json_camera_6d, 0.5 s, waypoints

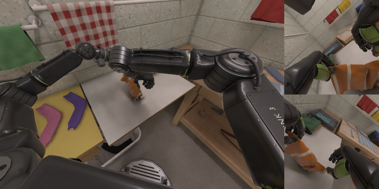R -2 -48 502, -7 59 81, 82 -43 38, 21, tips 15 29 124, 21 65 125, 4 66 125, -13 64 121, -28 66 110. L -86 -154 561, 31 45 84, -78 63 -5, 0, tips 17 -43 122, 22 -58 125, 5 -59 124, -13 -54 121, -28 -55 110. Base. Head 12 48. Camera 502, 0 -67 -74
{"right": {"position": [-0.002, -0.048, 0.502], "rotation": [-0.570, -0.685, 0.453, 0.819, -0.430, 0.380], "gripper": 0.021, "thumb": [0.015, 0.029, 0.124], "index": [0.021, 0.065, 0.125], "middle": [0.004, 0.066, 0.125], "ring": [-0.013, 0.064, 0.121], "little": [-0.028, 0.066, 0.110]}, "left": {"position": [-0.086, -0.154, 0.561], "rotation": [0.547, 0.635, -0.545, -0.776, 0.628, -0.047], "gripper": 0.000, "thumb": [0.017, -0.043, 0.122], "index": [0.022, -0.058, 0.125], "middle": [0.005, -0.059, 0.124], "ring": [-0.013, -0.054, 0.121], "little": [-0.028, -0.055, 0.110]}, "base": [0.000, 0.000, 0.000], "head": [0.208, 0.838]}

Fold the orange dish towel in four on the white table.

{"right": {"position": [0.002, -0.055, 0.492], "rotation": [-0.570, -0.694, 0.441, 0.819, -0.432, 0.378], "gripper": 0.054, "thumb": [0.015, 0.012, 0.124], "index": [0.021, 0.082, 0.125], "middle": [0.004, 0.081, 0.125], "ring": [-0.013, 0.082, 0.122], "little": [-0.027, 0.084, 0.110]}, "left": {"position": [-0.086, -0.162, 0.549], "rotation": [0.564, 0.656, -0.502, -0.777, 0.628, -0.051], "gripper": 0.000, "thumb": [0.018, -0.058, 0.116], "index": [0.020, -0.046, 0.121], "middle": [0.005, -0.054, 0.122], "ring": [-0.013, -0.054, 0.121], "little": [-0.028, -0.056, 0.110]}, "base": [0.000, 0.000, 0.000], "head": [0.219, 0.838]}
